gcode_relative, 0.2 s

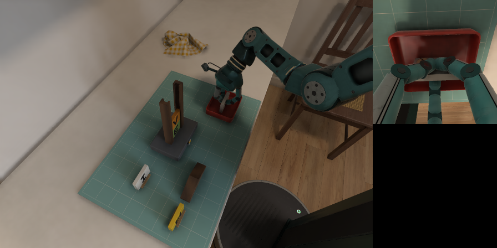R 464 -91 55, 5 0 -100, -26 -97 -1, 5, tips 0 -5 152, 6 4 152, -18 11 151. Camera 216 394 664, 37 -41 -83, -74 -67 1

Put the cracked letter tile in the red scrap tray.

G91 G1 X0.0 Y0.3 Z-2.2 A0.0 B0.0 C0.0 S0.1
M100 (thumb) 0.0 -16.1 10.0
M100 (index) 18.6 10.5 14.6
M100 (middle) -17.6 9.6 10.6
